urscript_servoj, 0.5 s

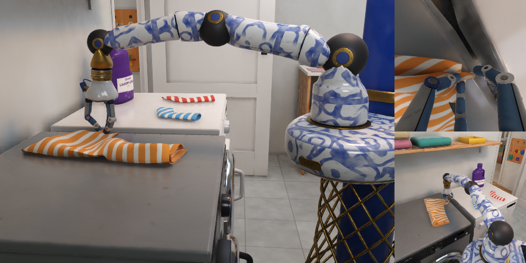R joints -118 -74 -137 36 -42 76 161, 484 -508 867, 4 -3 -100, -95 32 -5, 22, tips 0 -8 145, 32 18 147, -10 7 146. Torso joints 528. Camera 962 535 1181, -60 -75 -28, -78 63 -1
servoj([-2.0510, -1.2935, -2.3858, 0.6360, -0.7407, 1.3214, 2.8065])
rq_move(216)
set_thumb([0.000, -0.008, 0.145])
set_index([0.032, 0.018, 0.147])
set_middle([-0.010, 0.007, 0.146])
set_torso([0.528])

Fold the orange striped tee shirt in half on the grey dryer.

servoj([-2.0734, -1.2738, -2.3673, 0.5900, -0.7567, 1.3292, 2.7271])
rq_move(244)
set_thumb([0.000, -0.001, 0.142])
set_middle([-0.001, 0.001, 0.142])
